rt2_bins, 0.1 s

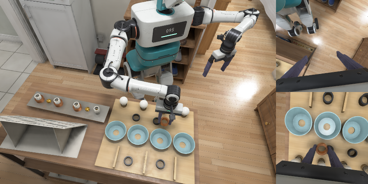R 502 -159 63, 1 0 -100, -53 -85 -1, 49. L 345 250 162, 0 0 -100, 0 100 0, 128. Base. Camera 865 -495 935, -55 25 -79, 37 93 3

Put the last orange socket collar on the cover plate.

0 118 112 131 128 128 128 177 128 128 128 128 128 128 0 128 128 128
